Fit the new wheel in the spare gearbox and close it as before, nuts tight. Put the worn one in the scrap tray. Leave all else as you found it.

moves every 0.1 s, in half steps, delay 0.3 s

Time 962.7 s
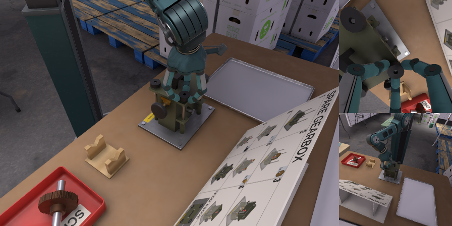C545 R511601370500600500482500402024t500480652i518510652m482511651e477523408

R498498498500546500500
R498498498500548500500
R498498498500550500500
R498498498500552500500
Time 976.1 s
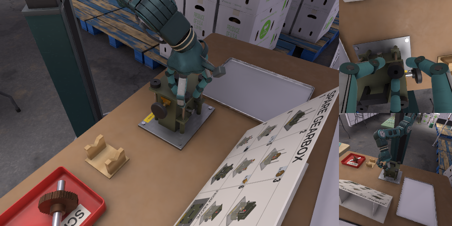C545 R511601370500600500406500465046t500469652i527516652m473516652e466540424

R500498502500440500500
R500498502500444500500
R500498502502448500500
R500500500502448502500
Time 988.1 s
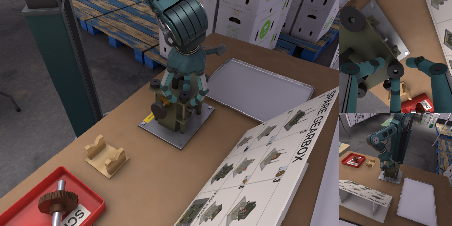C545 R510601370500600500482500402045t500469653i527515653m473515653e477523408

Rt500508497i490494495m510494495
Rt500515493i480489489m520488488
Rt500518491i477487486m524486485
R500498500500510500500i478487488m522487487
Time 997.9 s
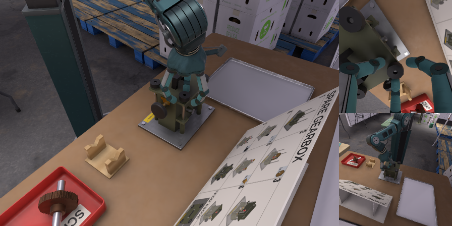C545 R511602370500600500482500402045t500469652i527516652m473515652e478523408

Rt500504500i496498500m505497500
Rt500510500i491495500m510494500
Rt500511500i490494500m510494500
Rt500502500i497498499m504498499
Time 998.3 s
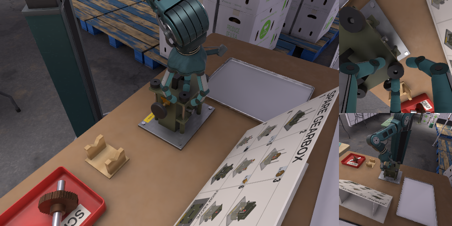C545 R511602370500600500482500402044t500470652i527515652m474515652e478523408

Rt500508496i488493494m513492493
Rt500515492i479488488m522487486
R500500500500510500500t500516492i479488487m523487486
R500498500500526498500i480489488
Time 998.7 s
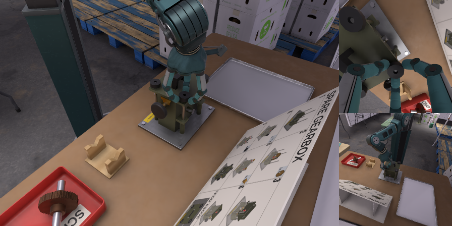C545 R511602370499600500482500402028t500478652i519511652m481511652e478523408

R502498502500538498500i481489489
R502498502500544500500
R502498502500546500500t500516493i479488488
R502498502500548500500t500518491i476486485m525485484
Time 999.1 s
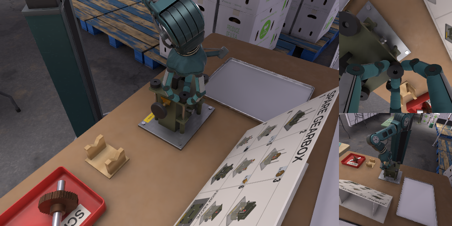C545 R511602370500600500465500406025t500479651i518510651m482510651e475527410

R502498502500548498500t500521489i474485482m528484480
R502498500500550498500t500522488i472484481m530483479
R502498500500552500500
R502498500498556500500
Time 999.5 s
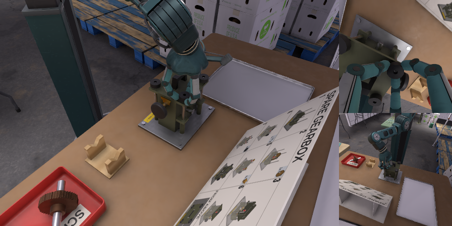C545 R510602370500600500434500425024t500480651i518510651m482510651e471533416

R500498500498558500500
R500498500500562498500
R500498500500550498500t500519490i475486484m526485483
R500496500498524500500t500514493i481489489m521488488
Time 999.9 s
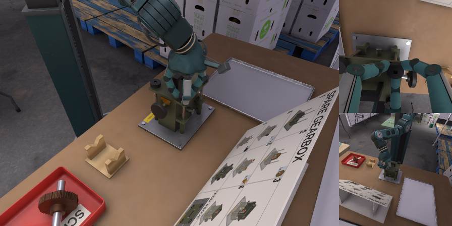C545 R510602370500600500409500459024t500480651i518510651m482510651e467540422

hold
hold
Rt500511495i485492492m516491491
Rt500504499i495497498m506497498
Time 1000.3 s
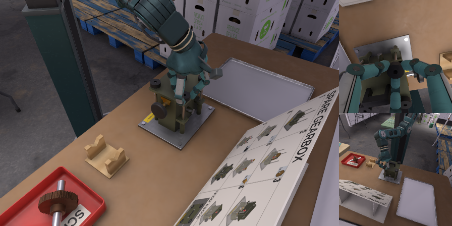C545 R510602370500600500402500480024t500479651i518510651m482510651e465542427

Rt500499500i501500500m499500500
Rt500499500
Rt500498499i501501499m499501499
Rt500498499i502501499m499501499
Rt500494500i505503500m494503500
Rt500494501i506504501m493504500
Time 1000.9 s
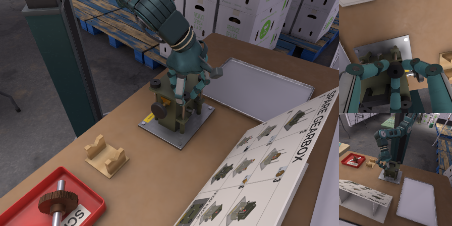C545 R510601370500600500402500480029t500477651i520511651m480512652e465542426

Rt500495502m495503501
Rt500497501
R500502500500498500500t500498501i502501501
R500502502500486500500
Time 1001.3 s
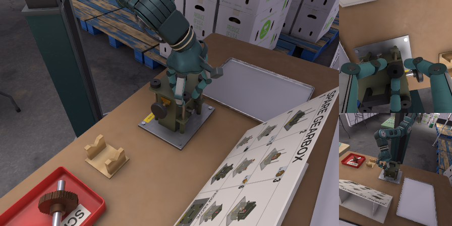C545 R510601370500600500402500480042t500471652i525514651m474515652e465542426

R500500502500472500500
R500500500500454500500
R500500498502440500500
R500500498502438500500m499500500
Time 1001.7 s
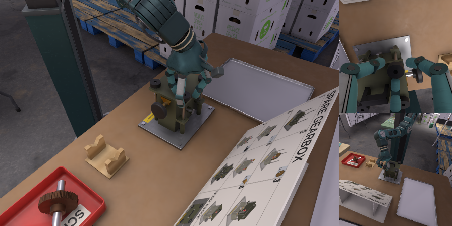C545 R510602370500600499405500470045t500469653i527515652m473515652e466541425

R500500500500440500500
R500500500500442500500
R500500500500446500500
R500498502500448502500
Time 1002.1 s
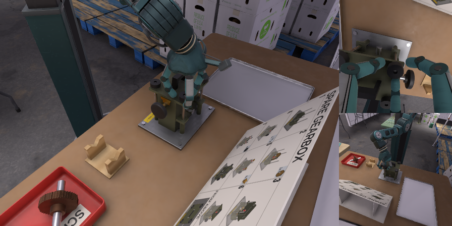C545 R510602370500600500428500430045t500469653i527515652m473515652e469535417

R502498502500450502500
R502498500500452500500
R500498500500456500500
R500498500500474500500
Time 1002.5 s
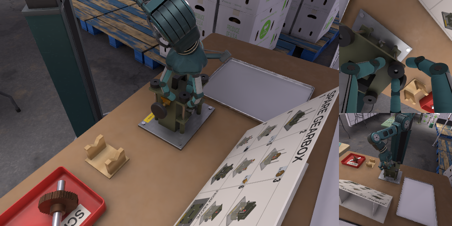C545 R511601370500600500462500408045t500469653i527515652m473516652e474528411

hold
R498500500
R498500500500500500500
hold
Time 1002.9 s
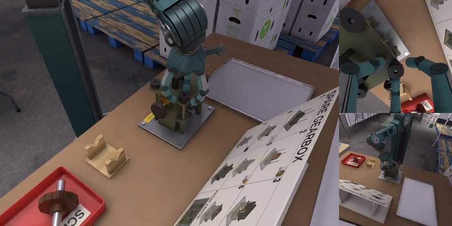C545 R511601370500600500482500402045t500469653i527515652m473516652e477524408

Rt500503500i498499500m502499500
Rt500509500i493496500m507496500
Rt500512500i490494500m510494500
Rt500503500i498499500m502499500
Rt500508497i490494496m510494496
Rt500515492i481489489m518490490
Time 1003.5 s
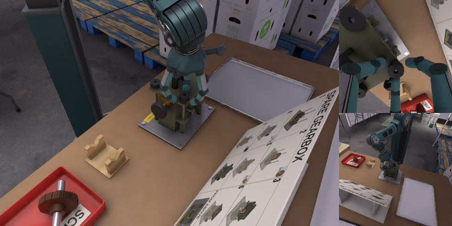C545 R510601370500600500482500402036t500475653i523513653m476514652e477524408

Rt500523488i472484482m527485483
Rt500517491i479488487m520489488
R500498500500502500500t500516492
R498498500500518500500i480488488
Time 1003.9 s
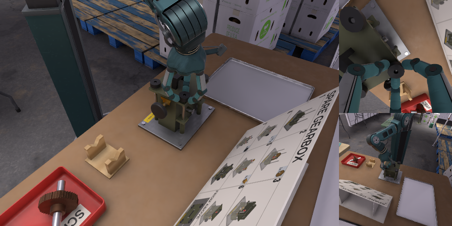C545 R511601370500600500482500402025t500479652i519511651m482510651e477524408

R498500500500534500500
R500500500500542500500t500517491i478487487m521488487
R500498500500546500500t500520490i475486485m524486485
R498498500500546500500t500522488i473484482m527484482
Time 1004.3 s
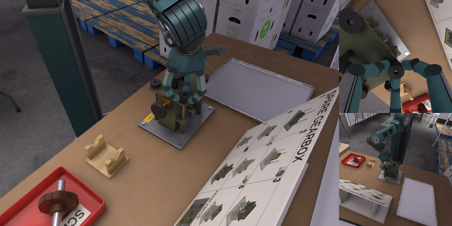C545 R511602370500600500473500404024t500480651i518510651m482510651e475526410

R498500500500548500500t500519490i475486484m524486484
R498500500500550500500t500522489i473484482m527484482
R498498500500552498500t500523487i472484480m528484480
R498500500500554498500
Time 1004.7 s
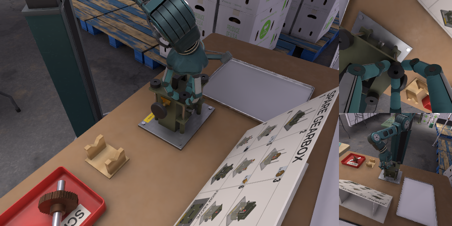C545 R511602370500600500442500419024t500480651i518510651m482510651e471533415

R498500500500558500500
R498498500498562500500i472484481
R498500500498558500500
R498500502500536500500
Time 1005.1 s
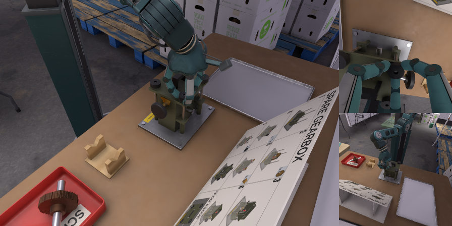C545 R511602370500600500414500448024t500480651i518510651m482510651e467539421

hold
R498498502500502500500
hold
hold
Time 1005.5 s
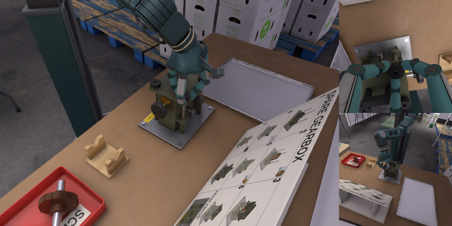C545 R511602370500600500402500480024t500480651i518510651m482510651e465542426

Rt500517492i478487487m522487487
Rt500506498i492495497m508495497
Rt500499500i501500500m499500500
R498500502t500499500
Rt500499499i501501499m499501499
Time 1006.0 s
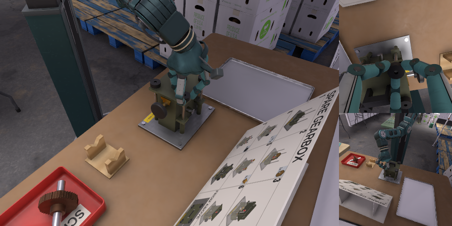C545 R511602370500600500402500480025t500480651i518510651m482510651e465542426

Rt500499499i501501499m498501499
Rt500494500i504503500m495503500
Rt500491500i507504500m494504501
Rt500493501i506504501
Rm496502501
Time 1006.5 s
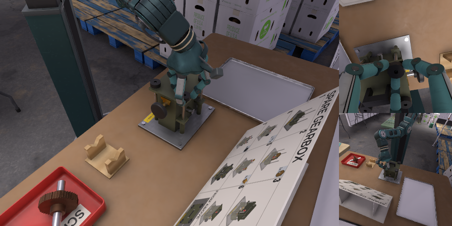C545 R511602370500600500402500480032t500476651i521512651m479512651e465542426

R500500498500498500500i501501501m498501501
R500500498500486500500
R502500500500472500500
R500500500500454500500
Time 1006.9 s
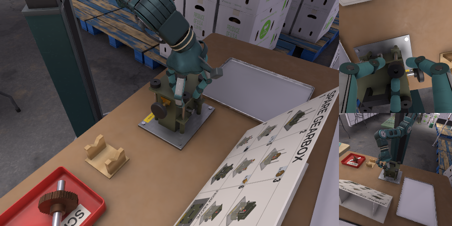C545 R510602370500600500402500479045t500469652i527516652m474515652e465542426

R500500498500440500500m499500500
R500500498500438500500
R500500500500440500500
R500500500500442500500
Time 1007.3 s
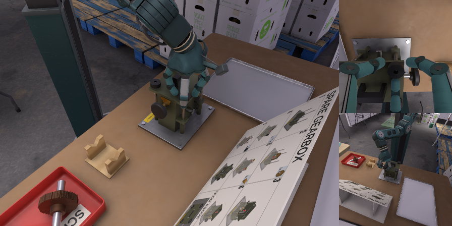C545 R510602370500600500414500449045t500469652i527516652m474515652e467538421

R502500500500444500500
R502500500500448500500m499501501
R500500500500450500500
R500500500500452502500
